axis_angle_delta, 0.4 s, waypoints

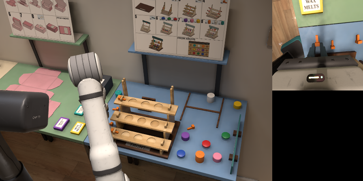R 532 104 53, 6 13 -99, 91 -41 0, 15. Base. Camera -417 -141 1090, 75 4 -66, -4 -99 -11

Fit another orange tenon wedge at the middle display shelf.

position: 0.5 -0.4 2.5; rotation: 0.00 0.00 -1.00 26.9; gripper: 0.0
base: 0.0 0.0 0.0
